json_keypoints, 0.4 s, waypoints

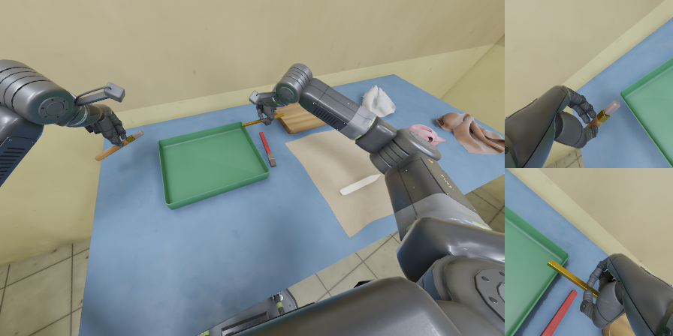R 621 -218 75, 3 0 -100, 99 15 3, 0, tips 18 36 106, 19 56 108, 6 45 63, -10 43 56, -22 42 51. L 568 228 134, -1 -1 -100, -99 -11 1, 9, tips 15 -34 124, 23 -60 125, 6 -58 125, -10 -43 56, -22 -41 51. Base. Camera 133 -22 486, 57 -19 -80, -27 -96 4
{"right": {"points": [618.4, -217.9, 194.8, 611.6, -219.7, 74.6, 631.4, -216.6, 75.1], "thumb": [17.9, 35.9, 106.3], "index": [18.6, 55.6, 108.3], "middle": [6.5, 44.9, 62.9], "ring": [-10.4, 43.3, 55.7], "little": [-21.9, 41.8, 50.9]}, "left": {"points": [568.7, 228.7, 253.8, 553.1, 226.2, 133.9, 582.4, 229.5, 133.7], "thumb": [14.8, -34.4, 123.8], "index": [22.9, -59.8, 124.9], "middle": [5.9, -58.0, 124.8], "ring": [-9.9, -43.0, 55.9], "little": [-21.7, -41.5, 50.6]}, "base": [0.0, 0.0, 0.000]}

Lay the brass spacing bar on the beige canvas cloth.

{"right": {"points": [507.2, -325.6, 185.1, 498.9, -326.8, 65.0, 519.1, -324.0, 65.3], "thumb": [19.1, 47.9, 99.5], "index": [21.5, 43.9, 100.6], "middle": [6.5, 44.9, 62.8], "ring": [-10.6, 43.6, 55.4], "little": [-21.5, 41.8, 50.9]}, "left": {"points": [568.5, 228.4, 254.1, 557.6, 226.3, 134.2, 577.5, 228.6, 134.0], "thumb": [17.3, -50.5, 118.5], "index": [21.3, -48.1, 120.6], "middle": [5.7, -53.0, 122.6], "ring": [-10.0, -43.3, 55.7], "little": [-21.4, -41.5, 50.6]}}
